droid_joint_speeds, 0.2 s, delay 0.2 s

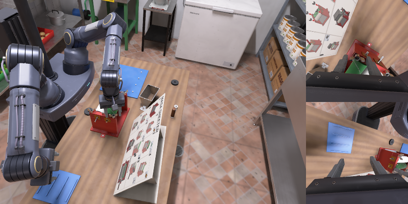R joints 10 35 -56 76 23 90 -83, 354 -492 205, -15 40 -91, -31 85 42, 72. L joints -25 66 38 70 -50 76 -170, 441 -161 160, 0 0 -100, -88 -48 0, 52. Torso joints 546. Base. Camera 735 -719 933, -13 67 -73, 96 27 8

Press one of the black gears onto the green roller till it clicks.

[-0.09, -0.04, -0.02, 0.08, 0.00, -0.08, 0.09, 0.30, -0.04, -0.09, 0.01, -0.05, 0.08, 0.11, 0.13, 0.53, 0.000, 0.000, 0.000, 0.00]
